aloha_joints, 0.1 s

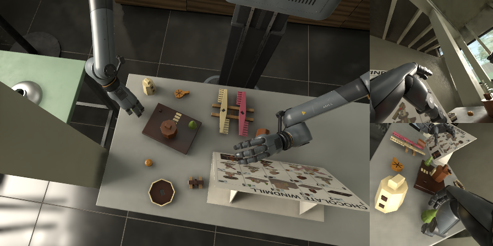R joints -11 70 -29 94 109 -37 -81, 345 -406 26, 0 0 -100, 51 86 0, 50, tips 17 13 124, 27 80 125, 6 80 125, -13 40 67. L joints 11 42 -70 86 35 53 14, 435 29 152, 38 -86 -34, -43 17 -89, 96, tips 17 13 122, 29 -106 123, 6 -107 125, -18 -107 121. Torso joints 858. Base. Camera 647 -84 957, -29 -10 -95, -27 96 -2
[0.187, 0.735, -1.229, 1.506, 0.602, 0.924, 0.249, 1.00, 0.017, 0.013, 0.122, 0.029, -0.106, 0.123, 0.006, -0.107, 0.125, -0.018, -0.107, 0.121, -0.198, 1.218, -0.498, 1.637, 1.906, -0.644, -1.408, 0.53, 0.017, 0.013, 0.124, 0.027, 0.080, 0.125, 0.006, 0.080, 0.125, -0.013, 0.040, 0.067, 0.858, 0.000, 0.000, 0.000]

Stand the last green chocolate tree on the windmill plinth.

[0.186, 0.738, -1.227, 1.511, 0.603, 0.921, 0.248, 1.00, 0.017, 0.013, 0.122, 0.029, -0.106, 0.123, 0.006, -0.107, 0.125, -0.018, -0.107, 0.121, -0.200, 1.221, -0.498, 1.641, 1.907, -0.641, -1.407, 0.51, 0.017, 0.015, 0.124, 0.026, 0.079, 0.125, 0.006, 0.079, 0.125, -0.013, 0.040, 0.066, 0.857, 0.000, 0.000, 0.000]
